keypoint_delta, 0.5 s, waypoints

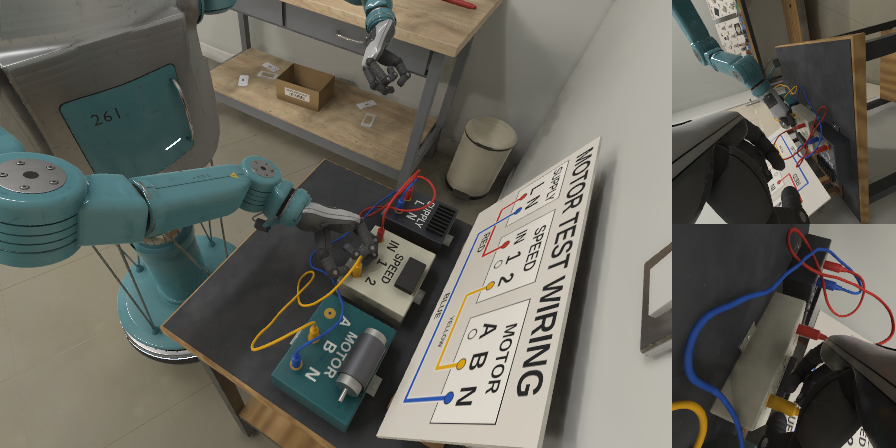R 76 526 333, 44 47 -76, 87 -2 49, 14, tips 17 27 106, 17 67 108, 7 44 73. L 164 415 716, 66 50 -57, 65 1 76, 12, tips 17 -28 106, 17 -66 108, 6 -44 74. Base. Camera 579, 5 77 64, 100 -7 0

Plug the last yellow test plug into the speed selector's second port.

R445440539503500502495500498t500500500i501501500m500500500 L500500500t500501500i500500500 B500500500
